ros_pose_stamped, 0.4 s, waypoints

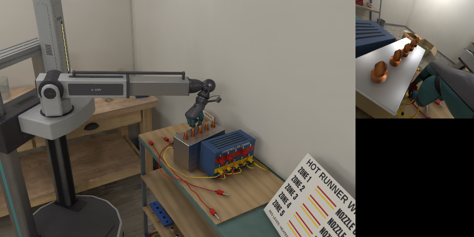R 683 275 971, 13 -8 -99, -42 -91 2, 0, tips 15 38 121, 16 63 122, 7 32 70, -8 29 64, -17 31 56. Base. Camera 1206 -1182 1884, -35 80 -48, 92 40 1
pose: {position: {x: 0.6833, y: 0.2750, z: 0.9708}, orientation: {x: 0.974, y: -0.213, z: 0.075, w: 0.027}}
gripper: {position: 0.0000}
thumb: {thumb_x: 0.0145, thumb_y: 0.0384, thumb_z: 0.1213}
index: {index_x: 0.0157, index_y: 0.0626, index_z: 0.1222}
middle: {middle_x: 0.0069, middle_y: 0.0321, middle_z: 0.0704}
ring: {ring_x: -0.0077, ring_y: 0.0287, ring_z: 0.0640}
little: {little_x: -0.0167, little_y: 0.0310, little_z: 0.0562}
base: {forward: 0.0000, left: 0.0000, turn_left: 0.000}

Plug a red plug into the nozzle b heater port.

pose: {position: {x: 0.6768, y: 0.2754, z: 0.9722}, orientation: {x: 0.974, y: -0.211, z: 0.077, w: 0.026}}
thumb: {thumb_x: 0.0209, thumb_y: 0.0717, thumb_z: 0.1016}
index: {index_x: 0.0248, index_y: 0.0198, index_z: 0.0990}
middle: {middle_x: 0.0069, middle_y: 0.0320, middle_z: 0.0702}
ring: {ring_x: -0.0080, ring_y: 0.0291, ring_z: 0.0627}
little: {little_x: -0.0163, little_y: 0.0310, little_z: 0.0572}
base: {forward: 0.0003, left: 0.0000, turn_left: 0.000}
